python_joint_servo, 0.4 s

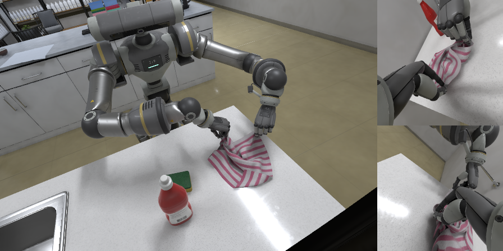R joints 99 18 -84 92 85 -55 -6, 588 119 967, 0 3 -100, 19 98 3, 0, tips 13 33 103, 14 45 104, 6 38 53, -8 36 47, -18 36 43. L joints 68 53 -39 96 82 -72 -22, 649 244 963, 2 -2 -100, -62 78 -3, 0, tips 13 -32 103, 14 -45 103, 6 -38 53, -8 -36 47, -18 -35 43. Torso joints 200. Camera 1022 -116 1502, -70 19 -68, 39 91 -15
right.servo_j([1.730, 0.314, -1.465, 1.612, 1.492, -0.963, -0.112])
right.gripper.move(0.000)
right.move_thumb(0.013, 0.033, 0.103)
right.move_index(0.014, 0.045, 0.104)
right.move_middle(0.006, 0.038, 0.053)
right.move_ring(-0.008, 0.036, 0.047)
right.move_little(-0.018, 0.036, 0.043)
left.servo_j([1.184, 0.924, -0.676, 1.677, 1.434, -1.258, -0.392])
left.gripper.move(0.000)
left.move_thumb(0.013, -0.032, 0.103)
left.move_index(0.014, -0.045, 0.103)
left.move_middle(0.006, -0.038, 0.053)
left.move_ring(-0.008, -0.036, 0.047)
left.move_little(-0.018, -0.035, 0.043)
torso.move(0.200)

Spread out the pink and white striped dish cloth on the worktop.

right.servo_j([1.828, 0.400, -1.477, 1.769, 1.387, -1.000, 0.235])
right.move_thumb(0.013, 0.041, 0.100)
right.move_index(0.015, 0.038, 0.101)
left.servo_j([1.220, 0.990, -0.651, 1.809, 1.409, -1.313, -0.186])
left.move_thumb(0.014, -0.038, 0.101)
left.move_index(0.015, -0.041, 0.101)
